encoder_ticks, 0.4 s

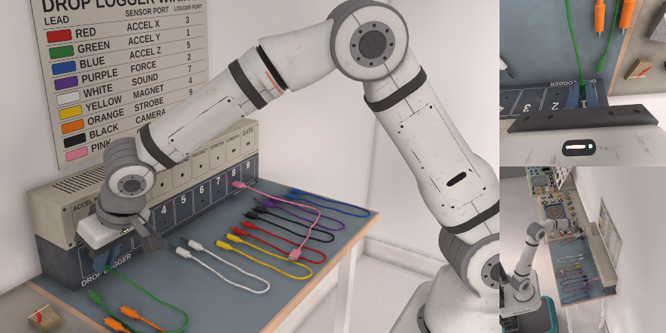R joints -37 29 96 -25 37 55, 595 334 867, 43 0 -90, 0 100 0, 10. Torso joints 350. Camera -14 752 1340, 54 -75 -39, -81 -58 0
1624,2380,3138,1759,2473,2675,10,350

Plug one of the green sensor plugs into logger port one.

1635,2398,3110,1765,2476,2658,0,350
